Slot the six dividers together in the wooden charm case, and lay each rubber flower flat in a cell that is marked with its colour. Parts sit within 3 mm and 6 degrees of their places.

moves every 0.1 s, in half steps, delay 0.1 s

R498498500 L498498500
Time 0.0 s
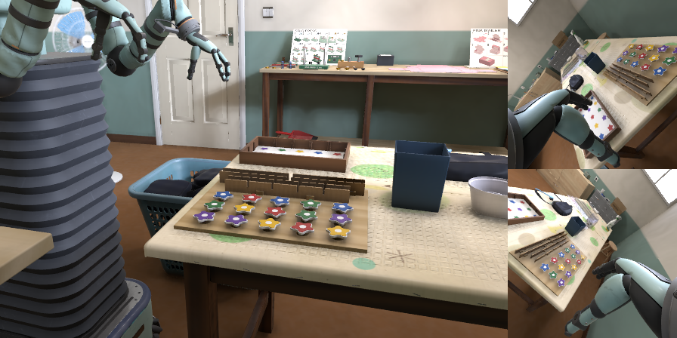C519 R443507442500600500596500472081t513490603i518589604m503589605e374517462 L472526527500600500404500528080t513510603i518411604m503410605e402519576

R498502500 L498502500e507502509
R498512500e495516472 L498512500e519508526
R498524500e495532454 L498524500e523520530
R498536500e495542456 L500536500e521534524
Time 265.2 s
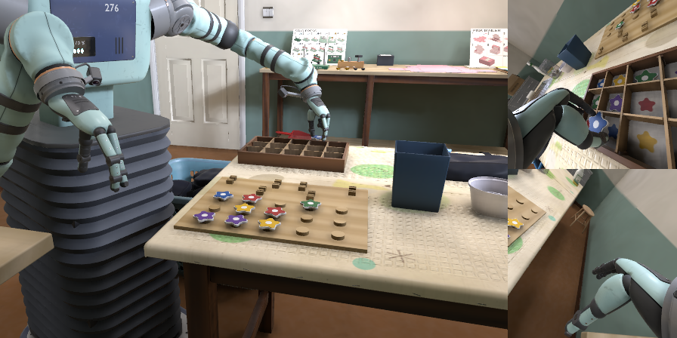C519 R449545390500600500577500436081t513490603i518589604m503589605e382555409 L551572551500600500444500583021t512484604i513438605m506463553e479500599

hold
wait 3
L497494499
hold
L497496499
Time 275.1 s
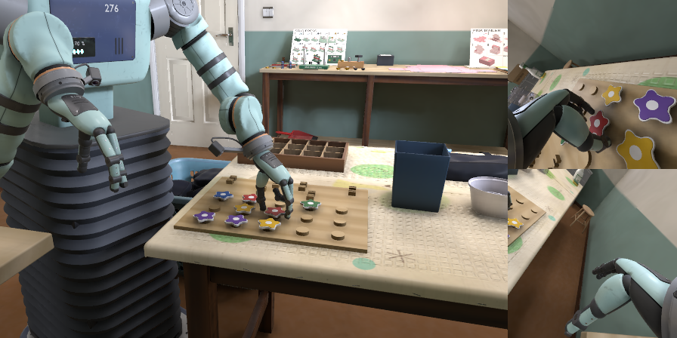C519 R449545389500600500577500436081t513490603i518589604m503589605e382556409 L514581439500600500422500562026t513488604i513434606m506463562e496547528

Lt500496500i500506500
Lt500498500i501504500
Lt500496499i501504499m500500498
Lm500500497
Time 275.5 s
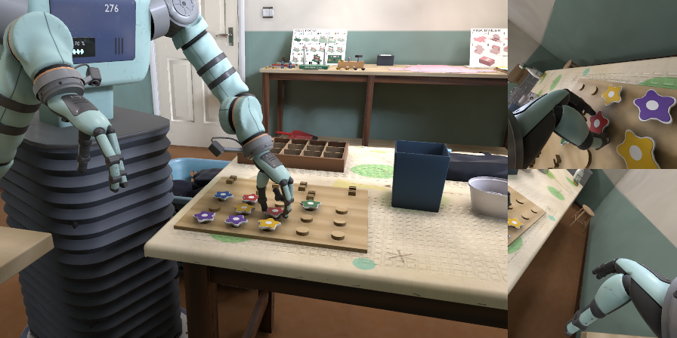C519 R449545389500600500577500436081t513490603i518589604m503589605e382556409 L514581439500600500422500562023t513486604i513437606m506463562e496547528

Lt500494499i500505499
Lm500500497
Li500506500
Lt501494500m500500498
L501494502m500500498
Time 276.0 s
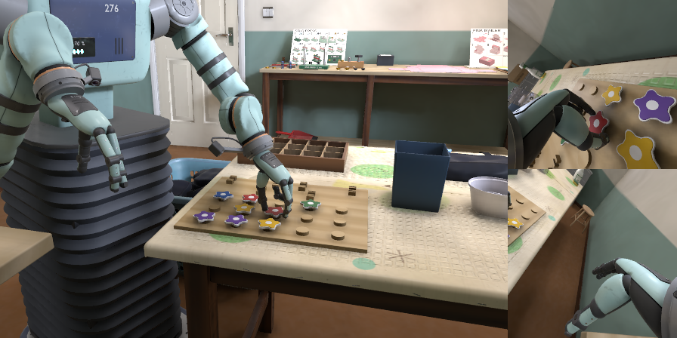C519 R449545389500600500577500436081t513490603i518589604m503589605e382556409 L514581439500600500422500562022t513485604i513437606m506463558e496547528

L501490502i501506499
L499482503t500493499
L498476504
L500470512i500506499m500500499
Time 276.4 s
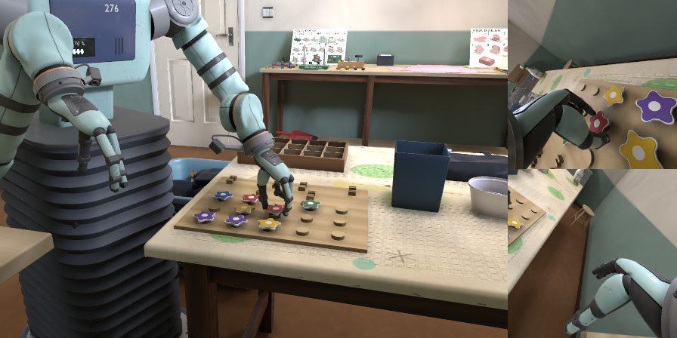C519 R449545389500600500577500436081t513490603i518589604m503589605e382556409 L514579439500600500422500562022t513485605i513437606m506463556e496547528

L502466524i500507499
L505466536500502500500e513488531
L507470549500506500500t501493499i501508499m500499499
L510478561501506502500t501492499
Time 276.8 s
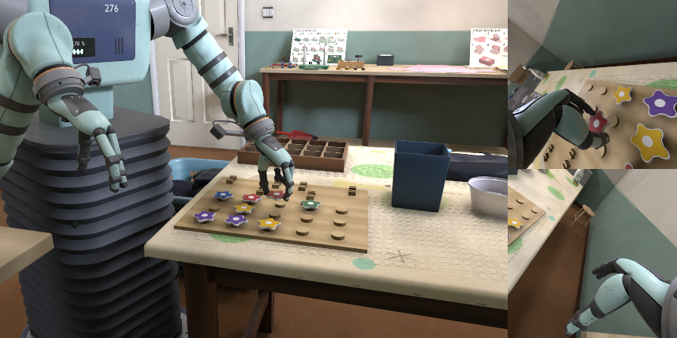C519 R449545389501600500577500436081t513490603i518589604m503589605e382556409 L515572445500600499422501563022t513485604i512437605m506463555e498545535

L512488574501506502500t501491499i501509499m500499499
L514494582500506500500m500500499
L516498588500508500500m500500499
L515498591500508500500
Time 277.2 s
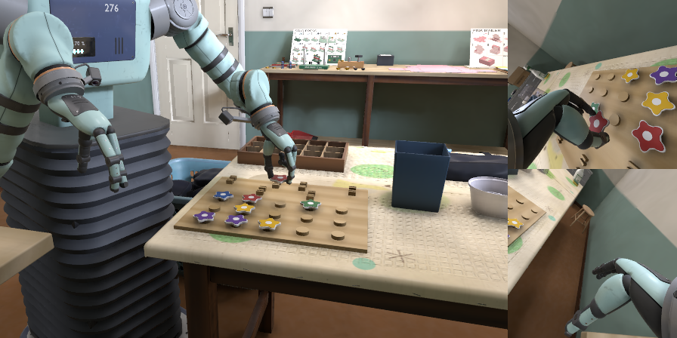C519 R449545389500600500577500436081t513490603i518589604m503589605e382556409 L518570462500600499426500567022t513484605i513437606m506462554e499539555

L515498591500506500500
L515498591502508499500
L515496591502508499500
L514496589501506502500
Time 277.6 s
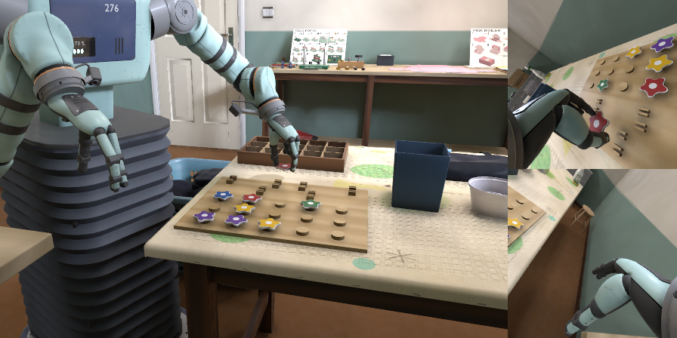C519 R449545390500600500577500436081t513490603i518589604m503589605e382556409 L521570482500600499430501572022t513484605i513437606m506462553e495526576

L514500589501506502500
L515500591500508500500
L514498589500508500500
L514500589502508499500
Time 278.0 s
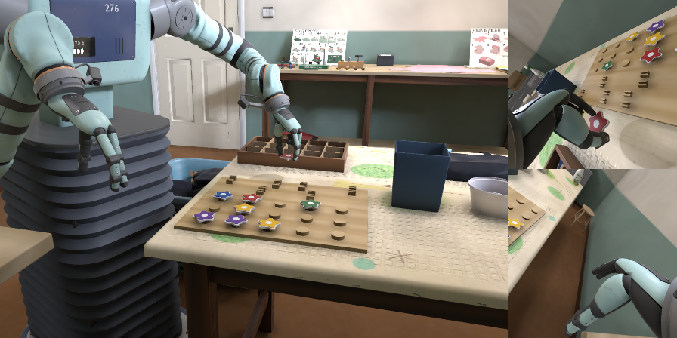C519 R449545390500600500577500436081t513490603i518589604m503589605e382556409 L525570502499600499434500575022t513484605i513437606m506462553e490507591

L514500589502508499500
L514500589500506500500
L511500593500506500500
L511500588500506500500
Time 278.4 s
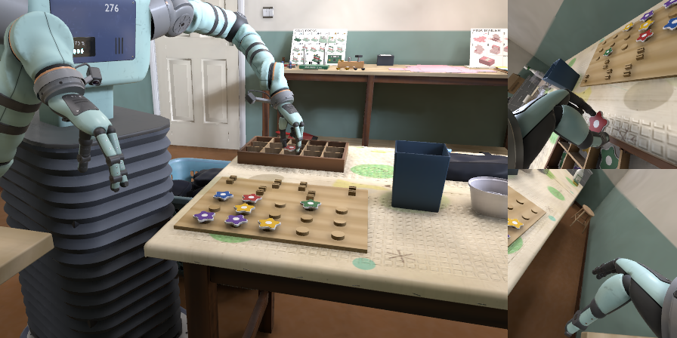C519 R449545390500600500577500436081t513490603i518589604m503589605e382556409 L528571520499600499438500579022t513484605i513437606m506462553e486492597

L511502576500506500500
L511502563502506499500
L508502551502504499500
L506504535
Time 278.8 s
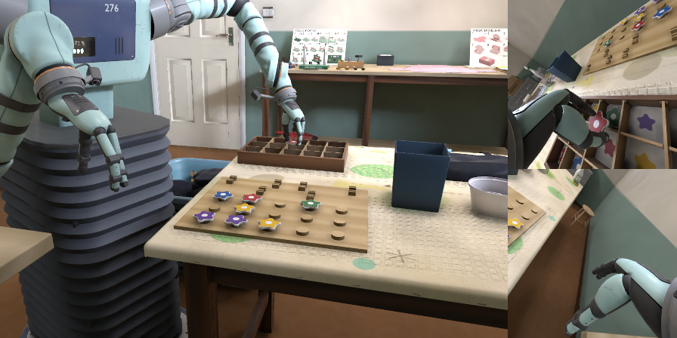C519 R449545390500600500577500436081t513490603i518589604m503589605e382556409 L531572538500600499443500582021t513484605i513438606m506462553e490471593

L503502521500502500500
L500498512
hold
hold
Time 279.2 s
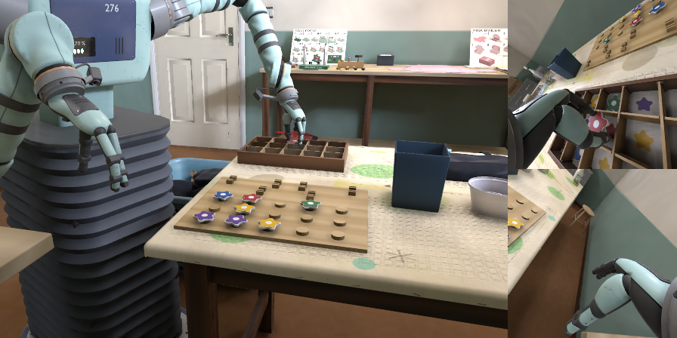C519 R449545390500600500577500436081t513490603i518589604m503589605e382556409 L532573542499600499444500583021t513484605i513438606m506462553e492468591

hold
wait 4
L496494500
hold
L497496499
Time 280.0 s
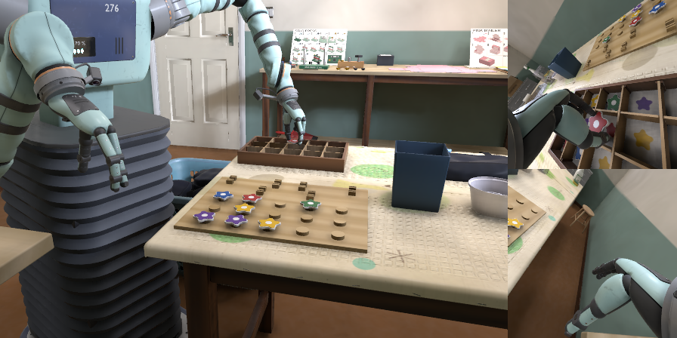C519 R449545390500600500577500436081t513490603i518589604m503589605e382556409 L532573542500600499444500583021t513484605i513438606m506462553e492468591

hold
hold
L499500498
L501502497497500499500
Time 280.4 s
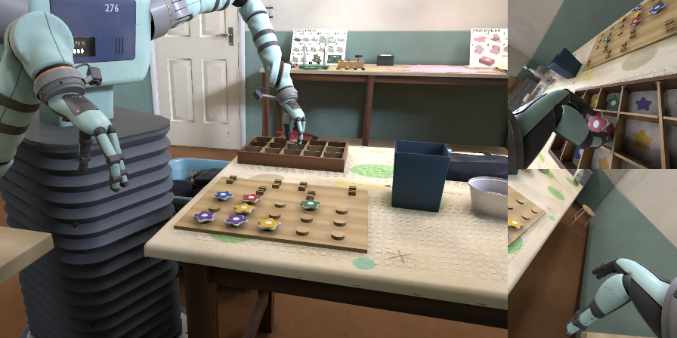C519 R449545390500600500577500436081t513490603i518589604m503589605e382556409 L532573542499600499444500583021t513484605i513438606m506462553e492469591

L500504500e501512502
L500506500498498501500
L500506500
L499504498
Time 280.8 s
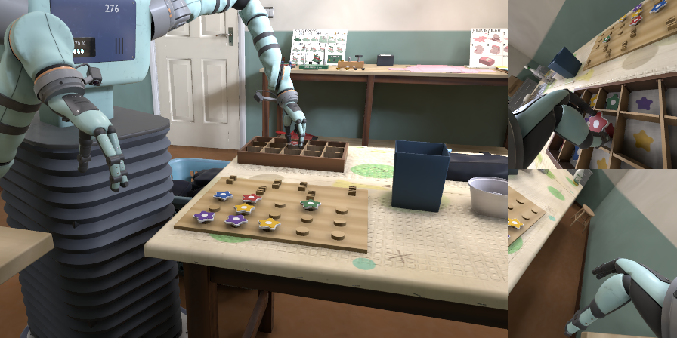C519 R449545390500600500577500436081t513490603i518589604m503589605e383556409 L533575542499600498443501582021t513484605i513438606m506462553e492471591

L497502499
hold
hold
hold
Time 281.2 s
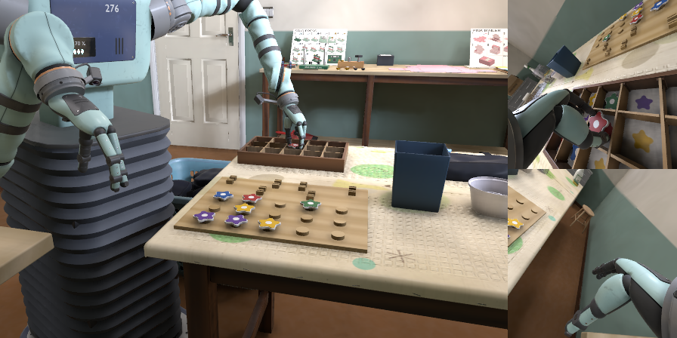C519 R449545390500600500577500436081t513490603i518589604m503589605e383556409 L533576542499600498443501582021t513484605i513438606m506462553e492472592

hold
L498496501498500501500
L497496502
L497496502
hold
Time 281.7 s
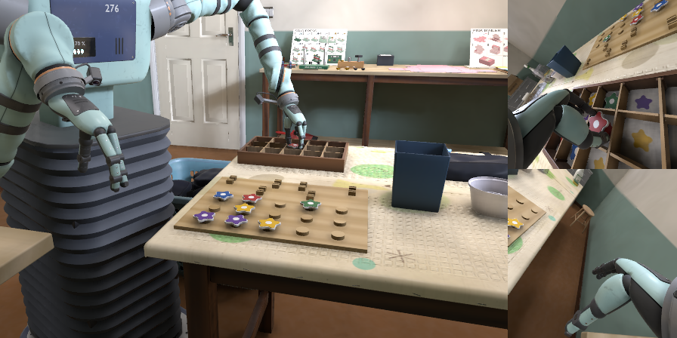C519 R449545390500600500577500436081t513490603i518589604m503589605e383556409 L533576542499600497443502582021t513484605i513438606m506462553e493471591

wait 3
Lt500496499i500504499
Lt500501500i500501500
Li500499500
Lt500501500i500498500
Lt500502500i500498500
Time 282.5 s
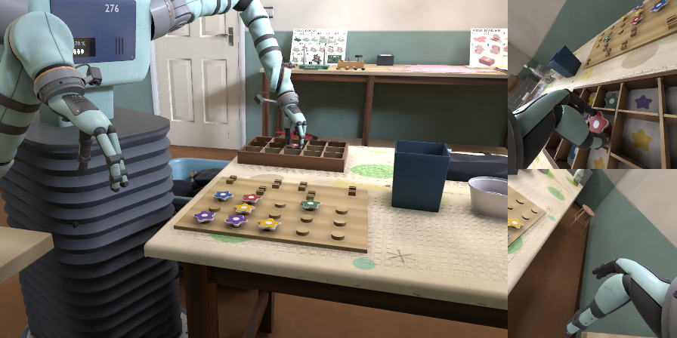C519 R449545390500600500577500436081t513490603i518589604m503589605e383556409 L533576542499600497443502582024t513486605i512436606m506462553e493471591

Lt500503500i500497500
Lt500505500i500497500
hold
Lt500505500
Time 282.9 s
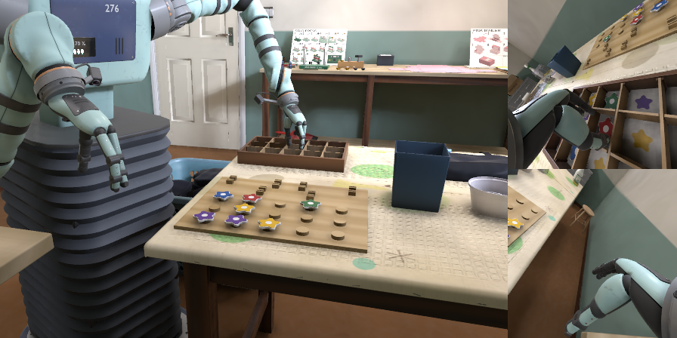C519 R449545390500600500577500436081t513490603i518589604m503589605e383556409 L533576542499600497443502582027t513487604i512433606m506462553e493471591

Lt501505500
Lt501505500
Lt501505500
hold
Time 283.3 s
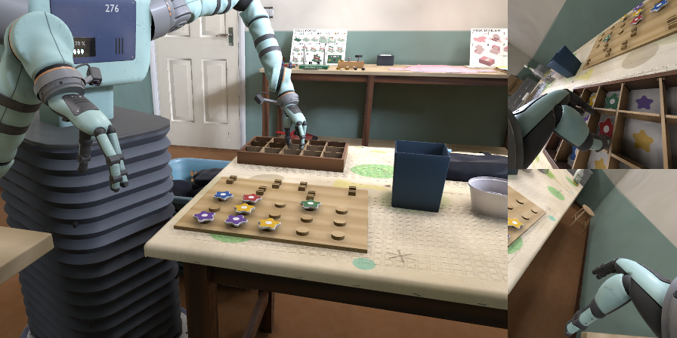C519 R449545390500600500577500436081t513490603i518589604m503589605e383556409 L533576542499600497443502582029t512489604i512432606m506462553e493471591

Lt502505500
hold
hold
L497490502
L497482499498500501500
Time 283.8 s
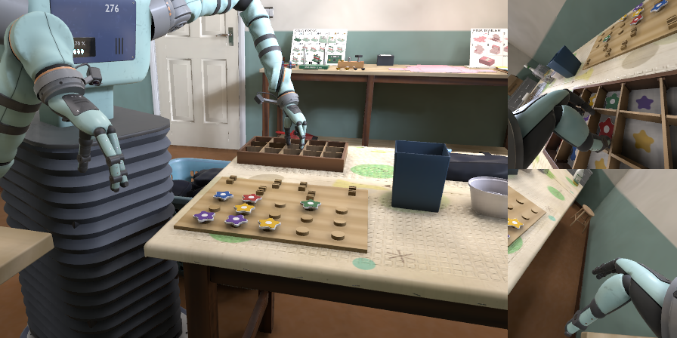C519 R449545390500600500577500436081t513490603i518589604m503589605e383556409 L533575542499600497443502582030t513490604i513433606m506462553e493471591

L495478491e499486498
L495476482500502500500t500499500m500501503e493494504
L492480470502506499500t499496500m500500505
L489490456502508499500m500500505
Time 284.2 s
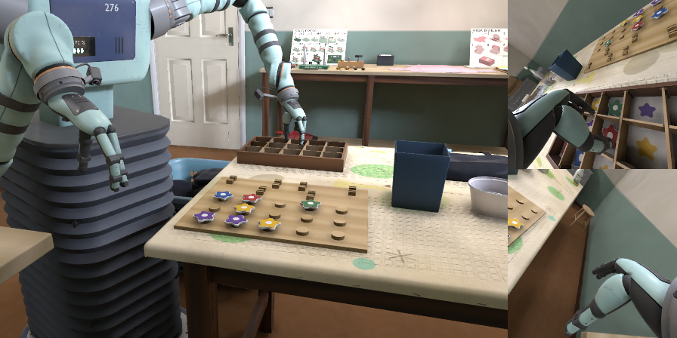C519 R449545390500600500577500436081t513490603i518589604m503589605e382556409 L532571538498600497445501583031t514492604i513432606m506463556e492469591

L487494441500508500500t499497500i500501500m500500505
L485496430500510500500m500501504
L482496425499512498500
L481494419499512498500
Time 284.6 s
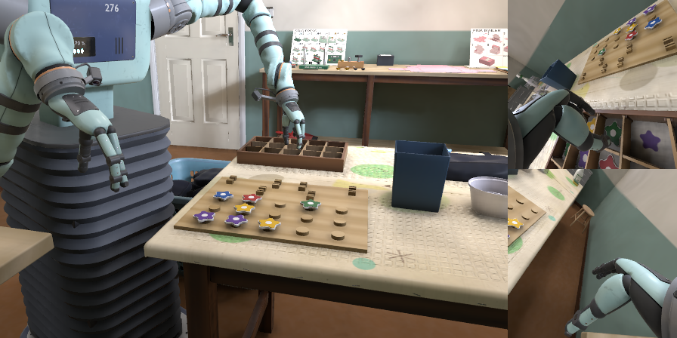C519 R449545390500600500577500436081t513490603i518589604m503589605e382556409 L529571524498600498451501587028t513489604i513433606m506464561e496474590

L481494414500512500500
L482494411500512500500m500500501
L481494410500514500500
L478494409497514499500
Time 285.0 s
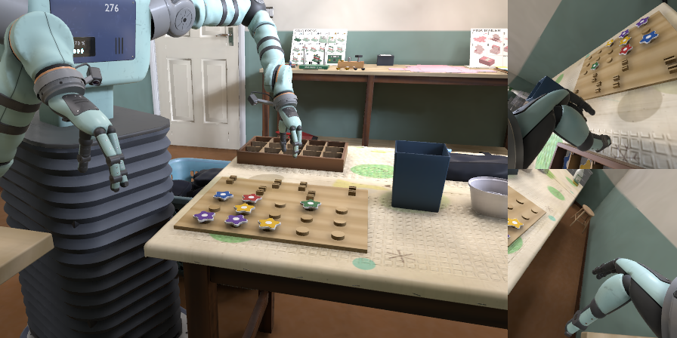C519 R449545390500600500577500436081t513490603i518589604m503589605e382556409 L525571504498600499460500592028t513489604i513433606m506464562e502486586

L481492410497514499500
L482494411499514498500
L482494411500514500500
L483494410500512500500
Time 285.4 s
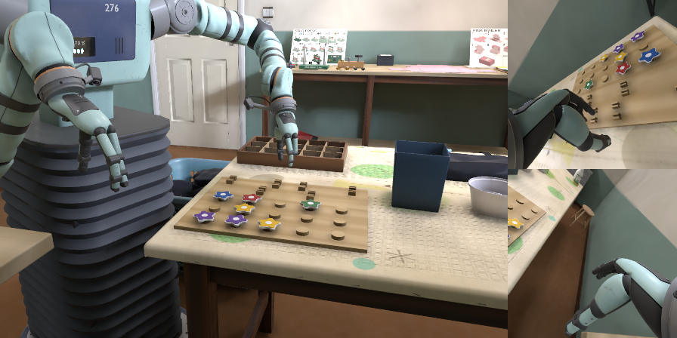C519 R449545390500600500577500436081t513490603i518589604m503589605e382556409 L521571485498600499470501595028t513489604i513433606m506464562e507503577

L483494413499512498500
L479494415499514498500
L479496415499514498500
L481496414500512500500
